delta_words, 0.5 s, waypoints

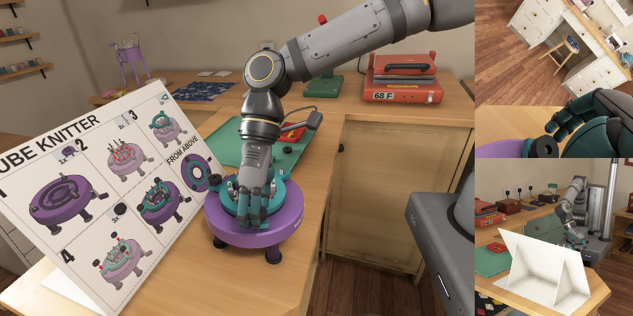R 3 303 325, 0 100 1, -42 1 -91, 36, tips 13 15 104, 18 64 106, 4 63 105. Base. Camera 425, -6 52 85, 99 11 0

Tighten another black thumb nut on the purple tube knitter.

R right 1 away 1 ccw 18t500500500i500500500m500499500 B500499500
